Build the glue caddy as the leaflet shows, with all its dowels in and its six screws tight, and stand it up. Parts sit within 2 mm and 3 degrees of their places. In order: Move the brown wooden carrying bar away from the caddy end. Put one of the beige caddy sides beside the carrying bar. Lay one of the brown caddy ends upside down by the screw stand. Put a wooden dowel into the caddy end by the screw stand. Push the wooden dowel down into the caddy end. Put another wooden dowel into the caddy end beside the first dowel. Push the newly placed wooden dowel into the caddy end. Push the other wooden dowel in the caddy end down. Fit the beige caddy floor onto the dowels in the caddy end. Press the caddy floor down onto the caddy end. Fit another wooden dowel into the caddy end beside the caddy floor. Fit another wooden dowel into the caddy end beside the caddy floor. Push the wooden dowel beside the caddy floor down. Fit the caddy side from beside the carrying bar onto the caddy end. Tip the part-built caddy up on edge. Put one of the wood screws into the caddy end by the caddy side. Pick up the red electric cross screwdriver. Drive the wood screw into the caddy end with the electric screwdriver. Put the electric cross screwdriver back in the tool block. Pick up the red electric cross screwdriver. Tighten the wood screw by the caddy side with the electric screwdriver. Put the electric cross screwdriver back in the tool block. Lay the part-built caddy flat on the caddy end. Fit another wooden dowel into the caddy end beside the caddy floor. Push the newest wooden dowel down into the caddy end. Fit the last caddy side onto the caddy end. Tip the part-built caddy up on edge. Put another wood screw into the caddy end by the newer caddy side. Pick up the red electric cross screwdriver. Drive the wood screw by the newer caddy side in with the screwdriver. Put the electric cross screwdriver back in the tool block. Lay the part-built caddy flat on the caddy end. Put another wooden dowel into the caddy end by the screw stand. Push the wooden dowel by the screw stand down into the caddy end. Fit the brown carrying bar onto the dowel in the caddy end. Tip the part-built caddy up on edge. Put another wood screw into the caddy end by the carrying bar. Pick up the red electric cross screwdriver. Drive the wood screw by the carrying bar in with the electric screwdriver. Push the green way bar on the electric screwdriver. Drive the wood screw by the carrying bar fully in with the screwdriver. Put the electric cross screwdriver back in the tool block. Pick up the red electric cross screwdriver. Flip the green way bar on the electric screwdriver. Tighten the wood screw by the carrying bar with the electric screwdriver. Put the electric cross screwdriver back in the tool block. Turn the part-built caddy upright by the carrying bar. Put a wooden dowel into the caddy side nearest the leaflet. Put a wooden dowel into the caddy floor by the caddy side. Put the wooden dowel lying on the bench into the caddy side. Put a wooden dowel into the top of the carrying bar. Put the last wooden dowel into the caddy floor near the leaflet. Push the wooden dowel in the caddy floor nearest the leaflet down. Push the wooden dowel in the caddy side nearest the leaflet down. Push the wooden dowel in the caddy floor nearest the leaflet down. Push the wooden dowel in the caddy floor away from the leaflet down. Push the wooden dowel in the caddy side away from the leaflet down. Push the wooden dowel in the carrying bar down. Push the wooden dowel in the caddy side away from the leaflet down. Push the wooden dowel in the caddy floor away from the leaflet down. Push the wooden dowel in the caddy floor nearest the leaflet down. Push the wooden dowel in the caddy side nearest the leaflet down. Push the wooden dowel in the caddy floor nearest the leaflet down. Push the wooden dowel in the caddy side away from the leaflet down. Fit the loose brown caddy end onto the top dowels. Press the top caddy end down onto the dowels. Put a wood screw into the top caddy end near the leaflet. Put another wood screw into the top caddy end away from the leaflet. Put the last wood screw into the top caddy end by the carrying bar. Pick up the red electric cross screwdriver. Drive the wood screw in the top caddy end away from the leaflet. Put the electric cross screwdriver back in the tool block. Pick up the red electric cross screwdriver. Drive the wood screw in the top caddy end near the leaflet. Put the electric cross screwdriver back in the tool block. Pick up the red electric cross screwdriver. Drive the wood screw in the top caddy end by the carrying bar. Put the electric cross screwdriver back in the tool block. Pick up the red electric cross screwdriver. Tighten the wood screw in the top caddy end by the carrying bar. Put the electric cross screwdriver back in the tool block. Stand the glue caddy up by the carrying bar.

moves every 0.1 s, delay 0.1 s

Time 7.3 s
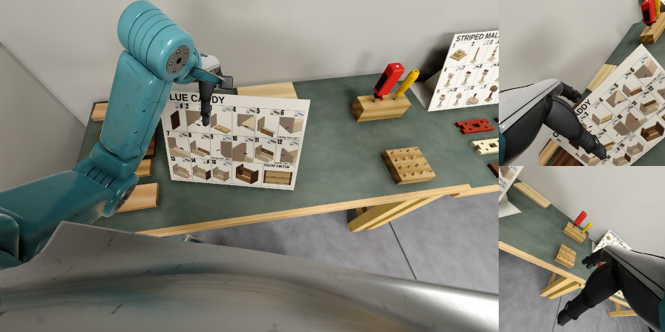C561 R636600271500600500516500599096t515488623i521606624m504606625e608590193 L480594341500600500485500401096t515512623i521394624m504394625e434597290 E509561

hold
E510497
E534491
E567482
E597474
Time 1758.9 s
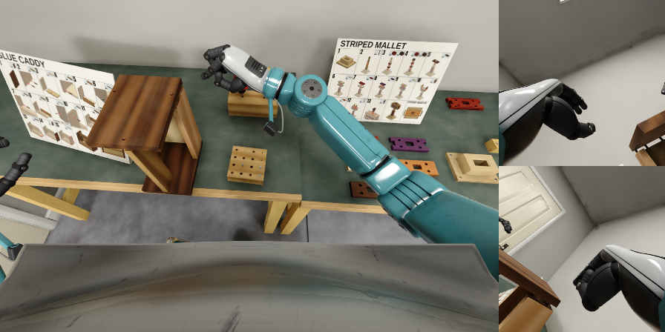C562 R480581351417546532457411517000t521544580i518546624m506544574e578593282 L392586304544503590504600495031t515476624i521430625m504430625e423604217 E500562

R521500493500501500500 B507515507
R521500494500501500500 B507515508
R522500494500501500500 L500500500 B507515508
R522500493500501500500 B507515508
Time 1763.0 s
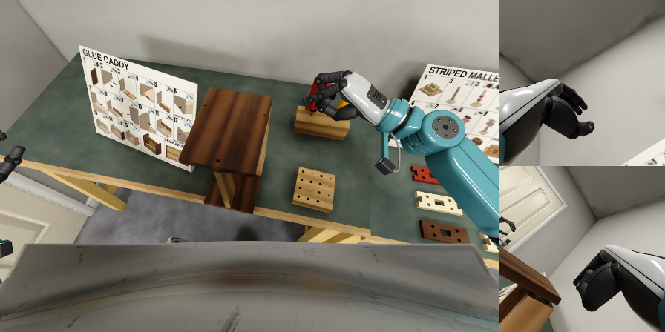C562 R528580330427554543455416530000t521544580i518546624m506544574e612584244 L387580303547510588496599491020t516469623i521434624m504433625e413602215 E500562

R499499501498502498500e499501501 Lt502481493i500512496m501508497
Re487517494 Lt499506502i500498501m500499501
Re483522492 L500500500500500500500
R499500501499500499500e483519494 L501499501i500493503m500496502
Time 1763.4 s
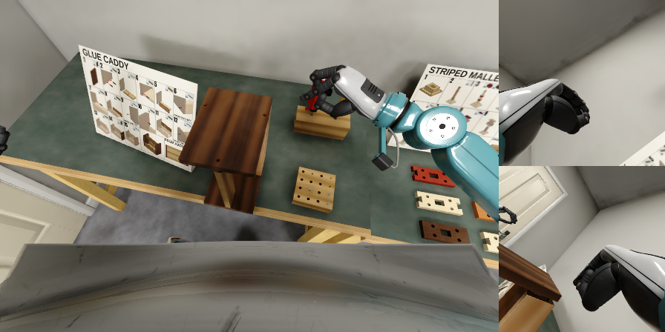C563 R532578332432559543453419536000t521544580i518546624m506544574e619580249 L392575306548516586490599487000t517456620i521443623m504439623e415599216 E500562

R495499503495503496500e498500506 L506496507498501503500t500506501
R491497505492506493500 L512493514496502506500
R490496507491508492500 L518497519496503507500
R491496508490508491500 L522502521497503506500
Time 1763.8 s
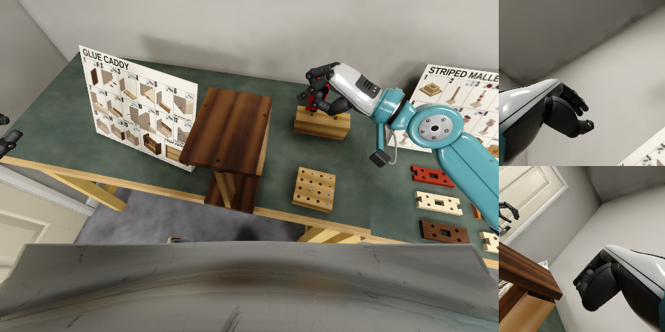C562 R524579332439567542450426545000t521544580i518546624m506544574e611584251 L391575309549522584484597484021t515471624i521435626m504435625e407600216 E500562

R491496509490509491500 L524504520497502505500
R491496510490509491500 L525503519497502505500
R490496509490508491500 L526503518497502506500
R490497509490508491500 L526503518497502506500e496499504
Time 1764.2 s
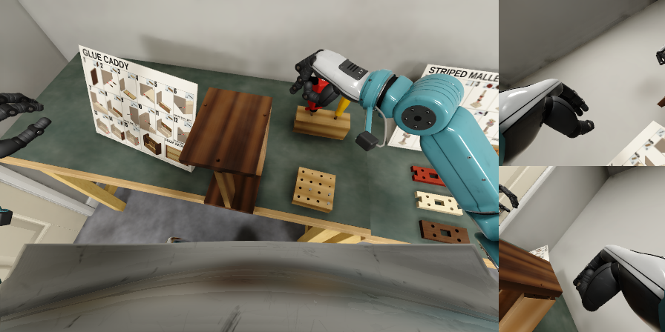C563 R526577337451579538448439559000t521544580i518546624m506544574e608586260 L405575318550529582476595481021t515471624i521436626m504435625e412599219 E500562

R490498508490508491500 L525504518497502505500
R490500507490508491500 L523504518497502505500
R489504506491508492500 L522503518497502505500
R487509505492507493500 L523502518497502505500
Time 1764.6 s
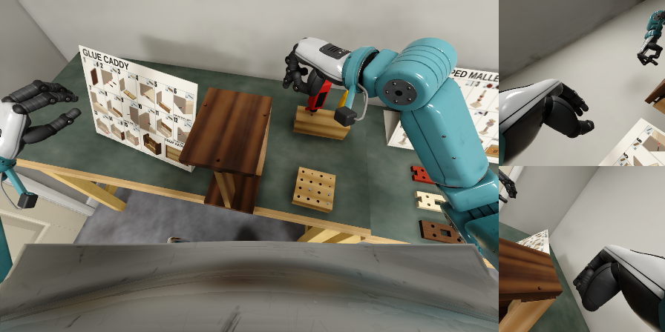C562 R518578338466589530449456574000t521544580i518546624m506544574e594587271 L411579325550537579468592477021t515471624i521436626m504435625e405600222 E500562

R486514504493506494500 L525503518497502505500
R486516503493505494500 L525505518497502506500
R488515503494504495500 L525504519497502506500
R491512503496503496500 L525503519497502505500e491496515
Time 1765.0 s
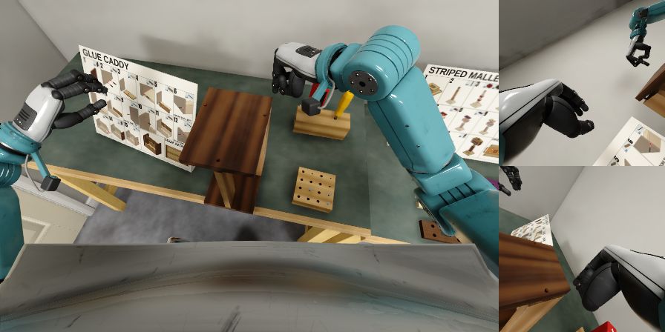C563 R516583342479595521453471583000t521544580i518546624m506544574e588586280 L428580334548545575459587474021t515471624i521436626m504435625e408599229 E500562

R494510502497503497500 L525503519497502505500
R496506500498502498500 L525504519497502505500
R498503500 L525505520497502505500
L525505520497502505500
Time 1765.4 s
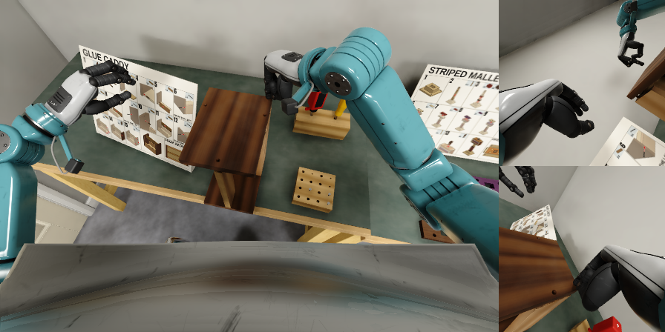C562 R509588340483597518455476586000t521544580i518546624m506544574e580587280 L434583342547552571451583472021t515471624i521436626m504435625e400598237 E500562

R500500500 L525505520497502506500
L526504519497502506500
L526504518497502505500
L524504517497502505500
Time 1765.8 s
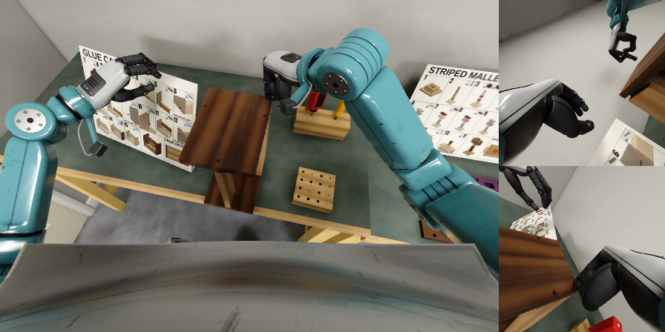C564 R514587342483597518455476586000t521544580i518546624m506544574e585586282 L449584350545558568445578470021t515471624i521436626m504435625e405596246 E500562

L520503515497502504500
L515501512498501503500
L510501508498501503500
L506500505
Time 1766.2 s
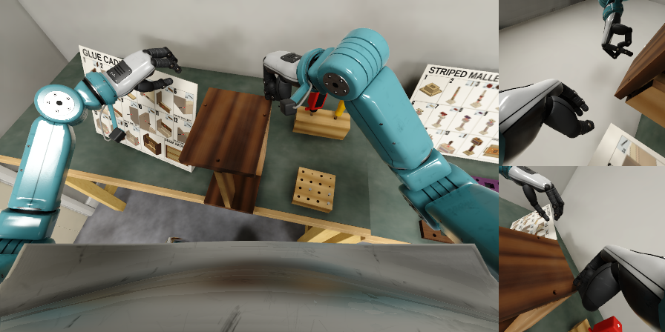C564 R514587342483597518455476586000t521544580i518546624m506544574e585586281 L457585357543564564440573468021t515471624i521436626m504435625e406594255 E500562

L503500503
hold
hold
hold
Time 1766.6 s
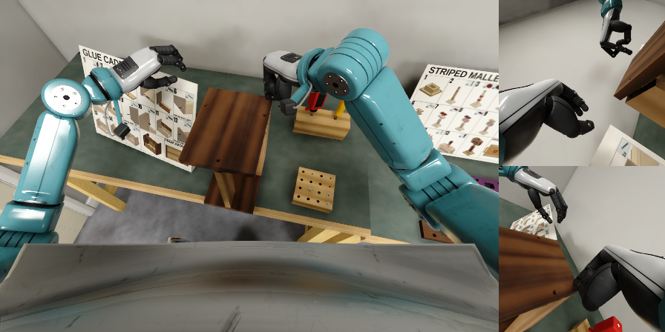C564 R514587342483597518455476586000t521544580i518546624m506544574e585586281 L459585358542565563438571468021t515471624i521436626m504435625e407594257 E500562

R500504501
R499508501
R499509501
R500507500
R500506500
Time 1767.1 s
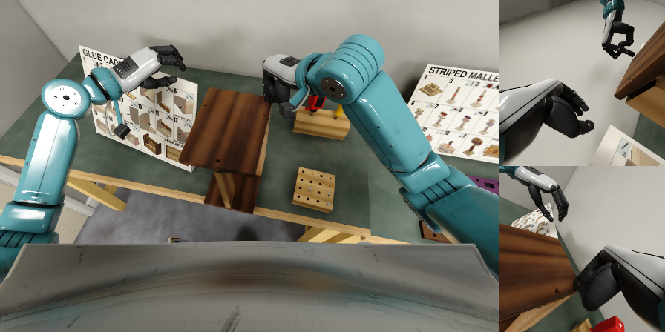C564 R514590342483597518455476586000t521544580i518546624m506544574e585587280 L459585358542565563438572468021t515471624i521436626m504435625e407594257 E500562

R500506500
R500507500
R500508500
R500510500
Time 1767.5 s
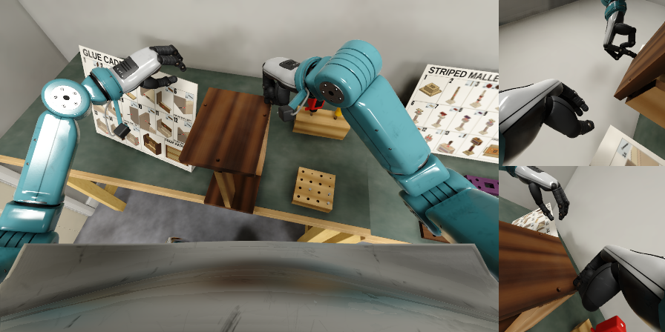C562 R509592341483597519455475586000t521544580i518545624m506544574e581589278 L454586357543565563438572468021t515471624i521436626m504435625e401595256 E500562

R500511500
Ri499503501
hold
Ri499504501
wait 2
R500512499i499505502
R500513499
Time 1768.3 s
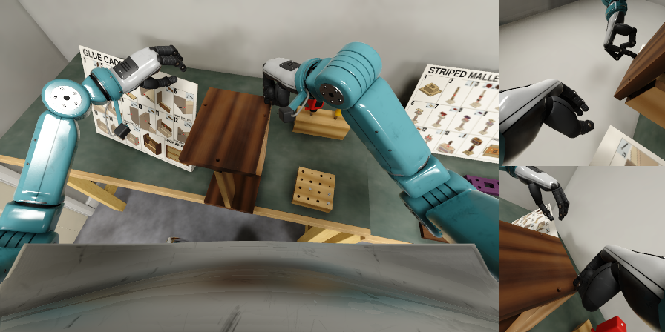C562 R509592341482596519455474586000t521544580i518545623m506544574e581589277 L454586357543565563438572468021t515471624i521436626m504435625e401595256 E500562

R500514499
R500515500i499505501
Ri499506501
hold
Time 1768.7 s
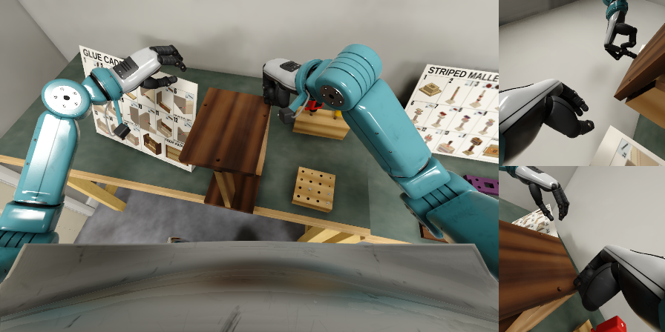C562 R509592341482596520456474586000t521544580i517546624m506544574e581590277 L454586357543565563438572468021t515471624i521436626m504435625e401595257 E500562

R500515500i499505501
hold
hold
R499516500
R498517500
Ri499506501
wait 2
R498513501
R498510501
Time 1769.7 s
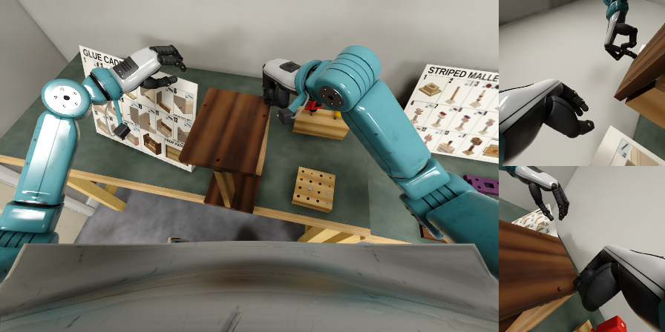C562 R512593344482596520456474586000t521544580i518546624m506544574e583591279 L457587359542565563438572468021t515471624i521436626m504435625e404596259 E500562

R499506501
R499502500
R499498500i498507501
R499494501i498509502
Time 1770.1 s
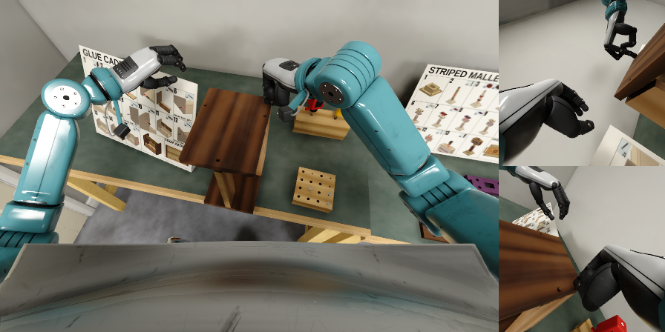C562 R509592341483597518455476586000t521544580i517547624m506544574e580589278 L454586357543565563438572468021t515471624i521436626m504435625e401595256 E500562

R500490501i499506502
R498488501i500502501
R489490503i500498499
R479494505
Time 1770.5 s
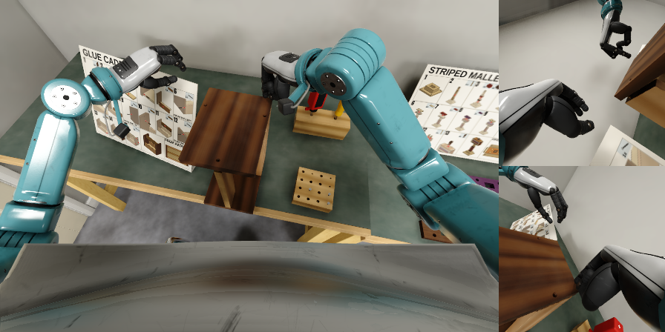C562 R507588342483597518455476586000t521545580i517550625m506544574e578587281 L455586357542565563438572468021t515471624i521436626m504435625e401595256 E500562

R472497505
R471499505i500498500
R472500505i500497499e483491513
R473500507i500498500e488487516
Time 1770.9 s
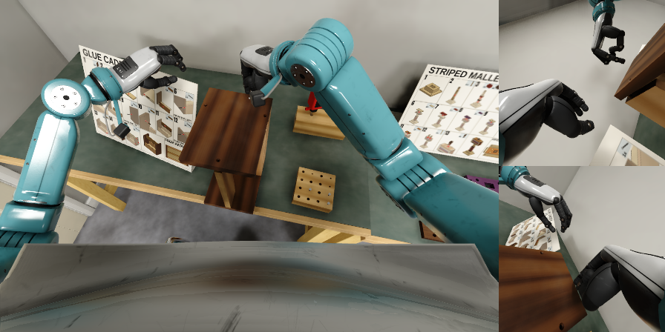C564 R501586345483597518455477586000t521545580i517548624m506544574e575585286 L459585358542565563438572468021t515471624i521436626m504435625e407594257 E500562

R474501508i500501500e485489513
R473501507
R472500505
R472501504
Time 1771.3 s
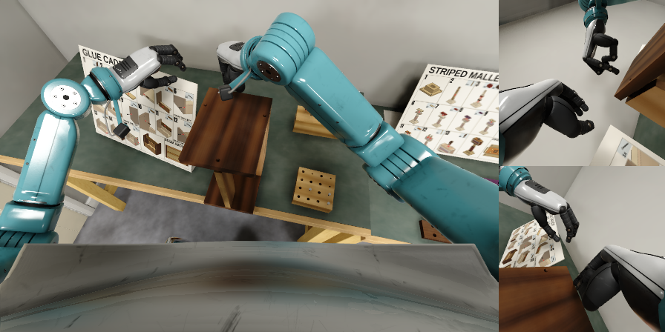C564 R489586348483597518455477586000t521544580i518546624m506544574e568580292 L459585358542565563438572468021t515471624i521436626m504435625e406594257 E500562

R476502504
R483502504
R491503502
R496504501
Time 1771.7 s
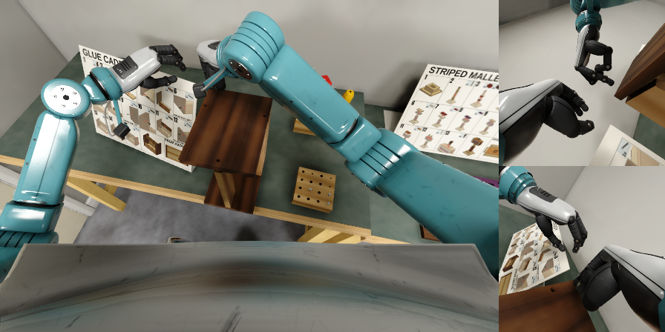C564 R481586350483597518455476586000t521544580i518546624m506544574e560579293 L459585358542565563438572468021t515471624i521436626m504435625e407594257 E500562

R499504500
hold
hold
hold
R501503500
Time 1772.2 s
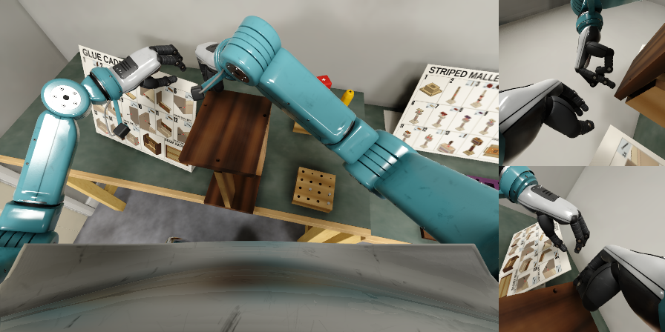C564 R480588350483597518455476586000t521544580i518546624m506544574e559579293 L459585358542565563438572468021t515471624i521436626m504435625e407594257 E500562

R501506500
R500507501
R500506501
R500505500
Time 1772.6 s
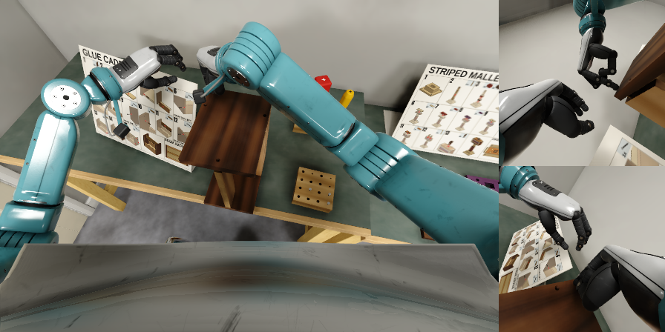C563 R480590350483597518455476586000t521544580i518546624m506544574e559580292 L459585358542565563438572468021t515471624i521436626m504435625e407594257 E500562

R500505499
R500506499
R500508499i500501500
R500509499
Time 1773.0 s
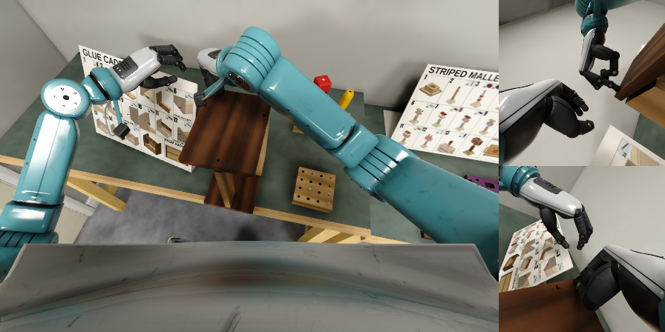C562 R476592349483597519455475586000t521544580i518546624m506544574e555582290 L454586357542565563438572468021t515471624i521436626m504435625e401595256 E500562

R500511499
hold
R500511499
Ri499501501
hold
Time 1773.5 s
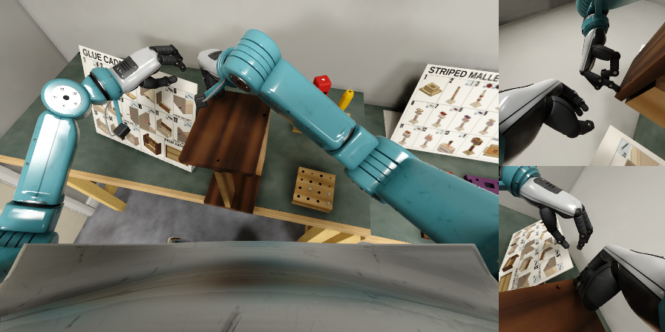C562 R475592349482596519456474586000t521544580i518546624m506544574e555582290 L454586357542565563438572468021t515471624i521436626m504435625e401595256 E500562

Ri499503501
Ri500502500
Ri499502501
R499513500
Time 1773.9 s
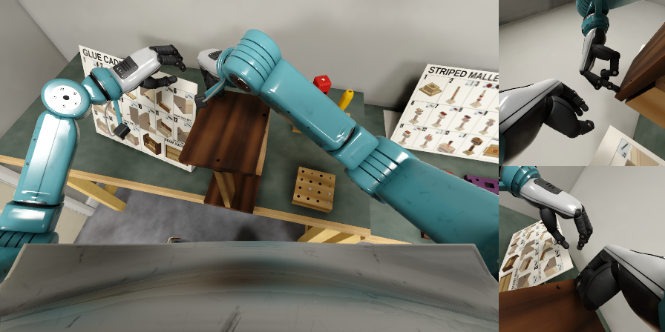C562 R475592349482596519456474586000t521545580i517548624m506544574e555582290 L454586357542565563438572468021t515471624i521436626m504435625e401595256 E500562

R499515500i499504502
R499516499i499502501
R500517499
hold
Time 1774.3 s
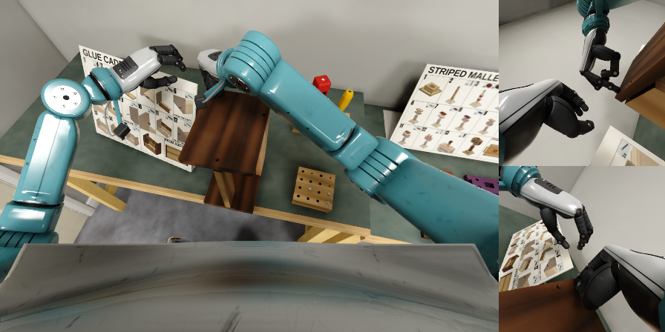C562 R478593351482596520456474586000t521545580i517548625m506544574e557584292 L457587359542565563438572468021t515471624i521436626m504435625e404596259 E500562

hold
R499518500
R499519500
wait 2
R500515500
R500512500
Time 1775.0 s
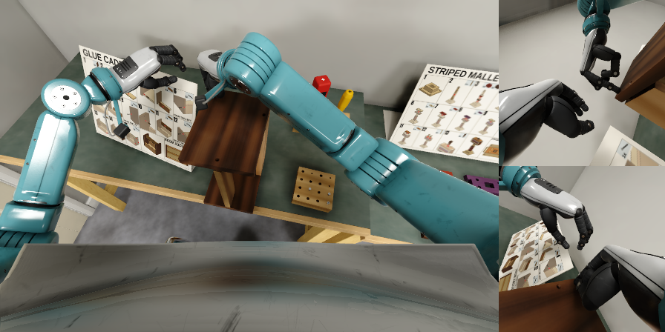C562 R478593351481596520456473586000t521545580i517548625m506544574e557584292 L457587359542565563438572468021t515471624i521436626m504435625e404596259 E500562

R500509501
R500506501
R500503501
R500501501i500501500
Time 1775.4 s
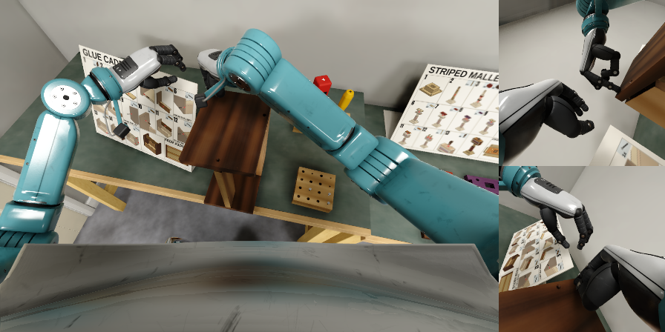C562 R476592349482597519455475586000t521545580i517548625m506544574e555582290 L454586357543565563438572468021t515471624i521436626m504435625e401595256 E500562

R499498501
R499494501i500499500
R500490500
R501489497i500499500
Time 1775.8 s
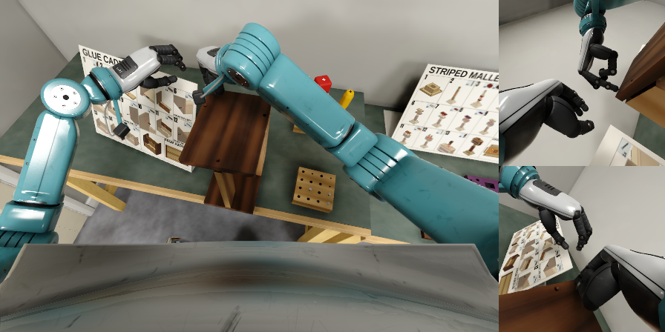C564 R480589350483597518455476586000t521545580i517548624m506544574e559580292 L459585358542565563438572468021t515471624i521436626m504435625e407594257 E500562

R503492488
R505496479
R506499474
R506500472e508507494
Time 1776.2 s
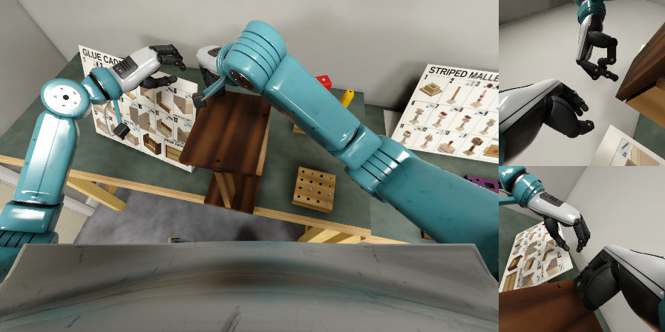C564 R482586344483597518455476586000t521545580i517548624m506544574e560581291 L459585358542565563438572468021t515471624i521436626m504435625e407594257 E500562

R506500472
R505500472
R506499472
R507499471
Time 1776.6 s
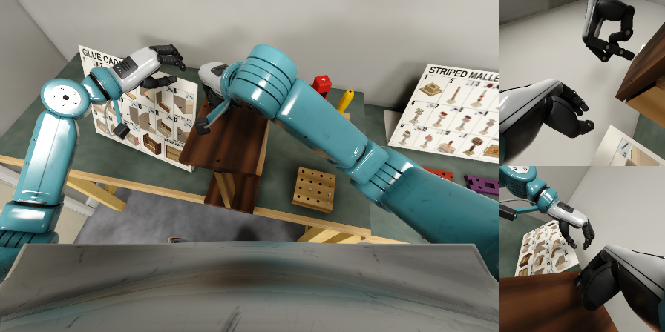C564 R484586330483597518455476586000t521545580i517548624m506544574e564585287 L459585358542565563438572468021t515471624i521436626m504435625e406594257 E500562

R506500471
R505501471
R506500471
R506501472
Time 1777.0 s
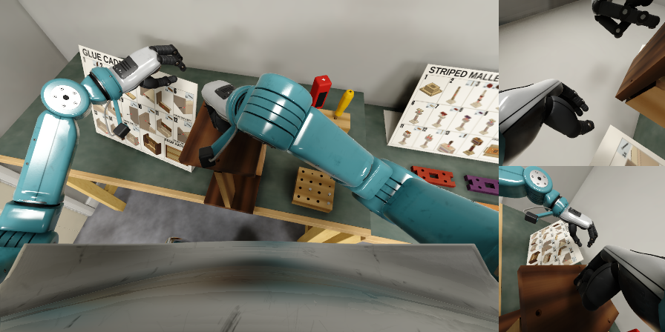C564 R487586319483597518455476586000t521545580i517548624m506544574e565588284 L459585358542565563438572468021t515471624i521436626m504435625e406594257 E500562

R505501478
R504502483
R503503491
R501505497
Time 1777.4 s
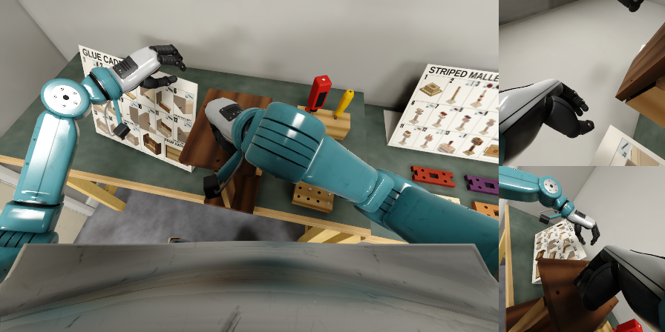C563 R489586310483597518455476586000t521545580i517548624m506544574e566591281 L459585358542565563438572468021t515471624i521436626m504435625e407594257 E500562

hold
hold
hold
R500502499
R500505499
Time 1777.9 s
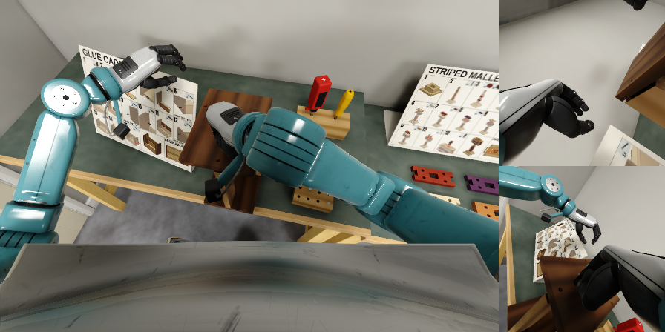C564 R489588310483597518455476586000t521545580i517548624m506544574e566591280 L459585358542565563438572468021t515471624i521436626m504435625e407594257 E500562

R500504499
hold
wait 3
R500499500
hold
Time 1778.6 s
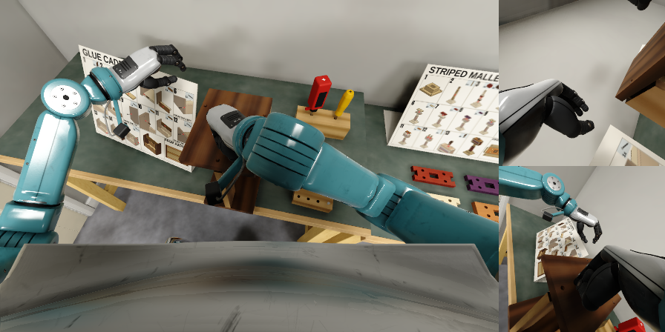C563 R489589309483597518455476586000t521545580i517548624m506544574e567592279 L459585358542565563438572468021t515471624i521436626m504435625e407594257 E500562

hold
hold
Re505493509
Re512483519
